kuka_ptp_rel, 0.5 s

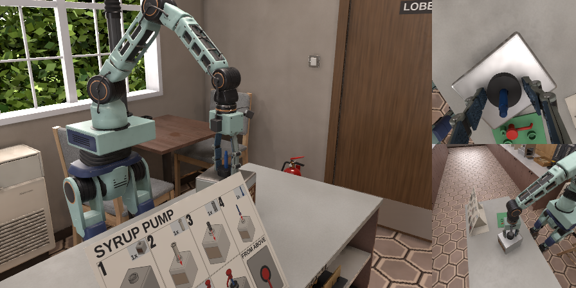R joints -23 36 -20 97 16 49 96, 541 74 175, 0 0 -100, 98 -18 0, 68. Torso joints 455. Camera 1215 -774 598, -62 73 -30, 77 64 -1

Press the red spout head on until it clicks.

PTP_REL {A1 -0.67, A2 -2.72, A3 -0.89, A4 -1.04, A5 -1.18, A6 3.67, A7 0.91}
